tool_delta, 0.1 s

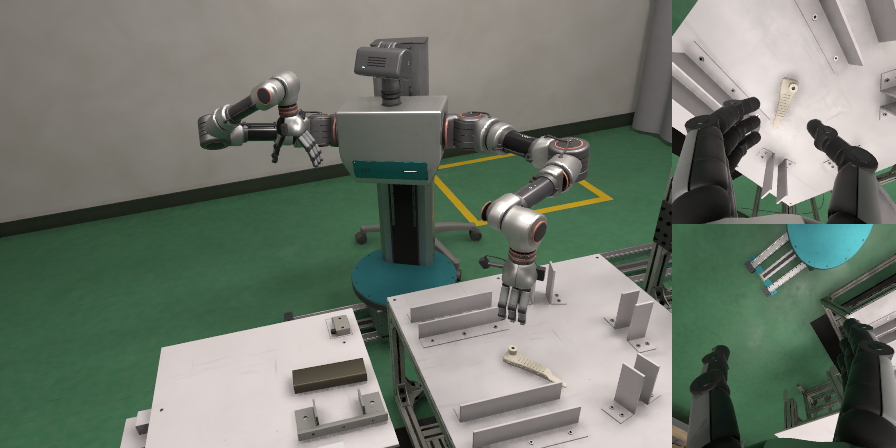R -193 602 1490, 0 100 0, 95 0 -31, 126, tips 0 -75 145, 23 74 147, 0 74 147, -23 74 147. L 357 836 968, 0 100 1, 52 -1 85, 54, tips 0 36 145, 23 -35 147, 0 -35 147, -23 -35 147. Base. Camera 1496, -5 50 87, 99 11 0

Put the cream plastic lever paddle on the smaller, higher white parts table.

R500500500 L475506525501499516504t500502500i500498500m500498500r500498500 B500500500
